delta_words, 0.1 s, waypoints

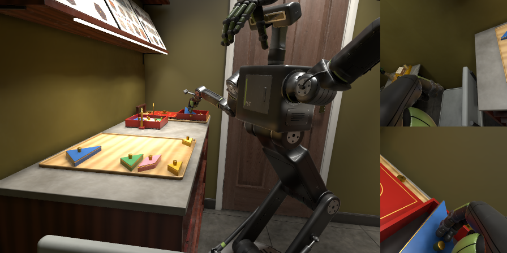R 14 275 1812, -18 96 23, -16 -26 95, 26, tips 15 26 125, 24 67 125, 6 67 125, -10 40 66, -21 39 60. L 136 -81 634, 0 100 0, 93 0 38, 96, tips 15 12 123, 21 -106 124, 4 -106 125, -13 -107 122, -28 -104 102. Base. Camera 1196, 1 22 98, 100 -4 0

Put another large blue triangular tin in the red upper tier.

R right 0 tipaway 0 close 6t500506500i500496500m500495500r500500501l499500500 L right 0 tipaway 0 B501500500
